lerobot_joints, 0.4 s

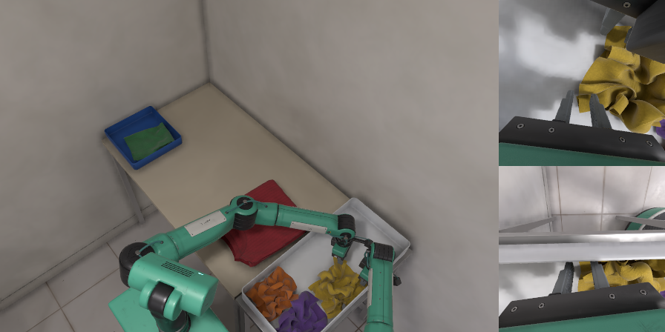R joints 72 23 -75 62 -107 90 117, 733 -176 42, -4 1 -100, -98 -17 4, 28. L joints 78 0 -88 47 -95 76 154, 732 -59 42, 1 -16 -99, -95 -30 4, 28. Torso joints 645. Base. Camera -4 -367 1543, 39 47 -79, 76 -64 0
{"right_j1.pos": 71.8, "right_j2.pos": 22.5, "right_j3.pos": -75.5, "right_j4.pos": 61.6, "right_j5.pos": -106.6, "right_j6.pos": 89.5, "right_j7.pos": 117.3, "right_grip.pos": 26, "left_j1.pos": 77.7, "left_j2.pos": 0.3, "left_j3.pos": -88.2, "left_j4.pos": 47.4, "left_j5.pos": -94.8, "left_j6.pos": 75.7, "left_j7.pos": 154.4, "left_grip.pos": 25, "t1.pos": 644.7, "forward.pos": 0.0, "left.pos": 0.0, "turn_left.pos": 0.0}

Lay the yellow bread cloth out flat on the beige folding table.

{"right_j1.pos": 71.4, "right_j2.pos": 22.5, "right_j3.pos": -75.6, "right_j4.pos": 61.5, "right_j5.pos": -106.9, "right_j6.pos": 89.0, "right_j7.pos": 117.2, "right_grip.pos": 26, "left_j1.pos": 77.2, "left_j2.pos": -0.2, "left_j3.pos": -88.4, "left_j4.pos": 46.8, "left_j5.pos": -95.0, "left_j6.pos": 75.1, "left_j7.pos": 154.2, "left_grip.pos": 25, "t1.pos": 644.7, "forward.pos": 0.0, "left.pos": 0.0, "turn_left.pos": 0.0}
